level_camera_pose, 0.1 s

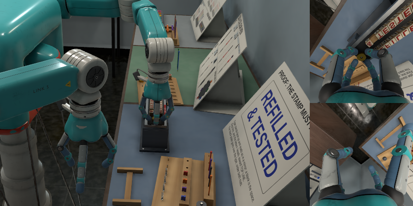R -119 498 618, 0 100 0, 100 0 0, 57, tips 0 -35 123, 96 0 109, 0 35 123, -95 0 110. L 29 573 932, 0 100 0, -1 0 100, 27, tips 0 20 123, 20 0 123, 0 -20 123, -20 0 123. Base. Camera 678, 2 49 87, 100 -5 0
R470625405500600500600500500057t500500500i500500500m500500500r500500500 L507643483500600500499500600027t500500500i500500500m500500500r500500500 B500500500

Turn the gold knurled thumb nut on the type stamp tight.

Rr498500498 L507643483500600500498500600027
